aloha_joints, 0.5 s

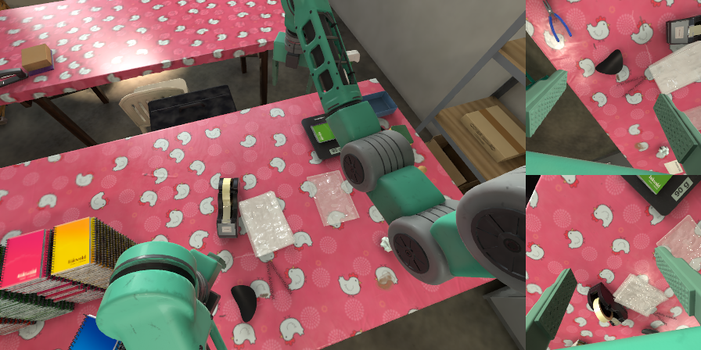R joints 43 6 66 44 115 154 -25, 395 -602 1088, 0 0 -100, -99 -12 0, 93. L joints -37 -35 90 63 105 165 142, 330 -11 1090, 0 0 -100, 0 -100 0, 104. Torso joints 399. Base. Camera 227 -57 1601, 20 -41 -89, -90 -44 0
[-0.644, -0.602, 1.569, 1.098, 1.828, 2.880, 2.472, 1.00, 0.746, 0.102, 1.145, 0.760, 2.001, 2.687, -0.433, 0.90, 0.399, 0.000, 0.000, 0.000]

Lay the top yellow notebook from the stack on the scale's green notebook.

[-0.641, -0.605, 1.572, 1.098, 1.827, 2.880, 2.469, 1.00, 0.745, 0.100, 1.145, 0.762, 2.002, 2.687, -0.431, 0.90, 0.399, 0.017, 0.030, 0.082]
